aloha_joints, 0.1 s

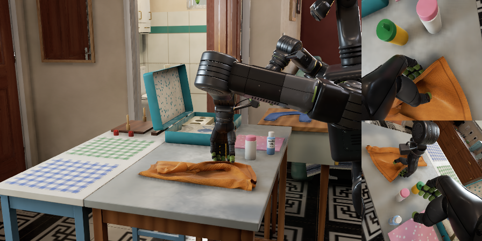R joints 93 73 -50 142 -82 80 -149, 335 -191 201, 0 1 -100, 76 65 1, 42, tips 15 18 125, 21 75 125, 4 75 125, -13 76 122, -28 78 109. L joints 115 15 -112 103 99 -65 23, 405 12 33, -26 45 -85, -42 74 52, 47, tips 15 -16 125, 21 -77 126, 4 -78 125, -13 -78 122, -28 -80 110. Torso joints 183. Base. Camera 73 1262 460, 37 -90 -22, -93 -37 -2
[2.009, 0.266, -1.949, 1.798, 1.732, -1.130, 0.403, 0.49, 0.015, -0.016, 0.125, 0.021, -0.077, 0.126, 0.004, -0.078, 0.125, -0.013, -0.078, 0.122, -0.028, -0.080, 0.110, 1.630, 1.270, -0.871, 2.476, -1.436, 1.393, -2.601, 0.44, 0.015, 0.018, 0.125, 0.021, 0.075, 0.125, 0.004, 0.075, 0.125, -0.013, 0.076, 0.122, -0.028, 0.078, 0.109, 0.183, 0.000, 0.000, 0.000]

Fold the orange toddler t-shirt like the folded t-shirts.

[2.008, 0.266, -1.950, 1.801, 1.731, -1.128, 0.407, 0.49, 0.015, -0.016, 0.125, 0.021, -0.077, 0.126, 0.004, -0.078, 0.125, -0.013, -0.079, 0.122, -0.028, -0.080, 0.110, 1.630, 1.271, -0.871, 2.476, -1.436, 1.393, -2.602, 0.44, 0.015, 0.018, 0.125, 0.021, 0.075, 0.125, 0.004, 0.076, 0.125, -0.013, 0.076, 0.122, -0.028, 0.077, 0.109, 0.183, 0.000, 0.000, 0.000]
